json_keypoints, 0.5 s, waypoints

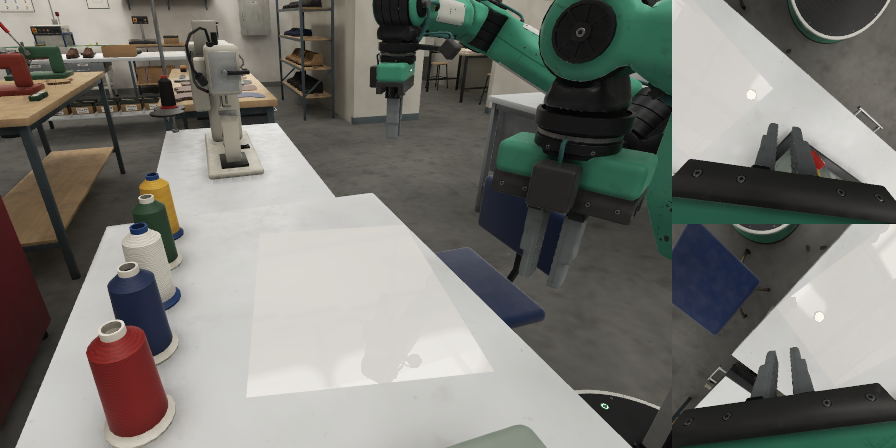R 537 -374 1059, 0 0 -100, 59 81 0, 16. L 575 61 1031, 0 0 -100, -48 88 0, 16. Camera 865 319 1250, -26 -85 -45, -95 30 0
{"right": {"points": [537.4, -374.4, 1179.1, 526.4, -388.6, 1059.1, 547.4, -359.6, 1059.1]}, "left": {"points": [575.2, 60.6, 1151.4, 566.2, 76.7, 1031.5, 583.3, 45.4, 1031.4]}}

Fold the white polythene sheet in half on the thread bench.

{"right": {"points": [526.4, -358.9, 1123.4, 509.3, -365.9, 1003.5, 542.5, -352.5, 1003.3]}, "left": {"points": [579.7, 29.4, 1106.7, 565.1, 40.3, 986.7, 594.0, 19.4, 986.6]}}
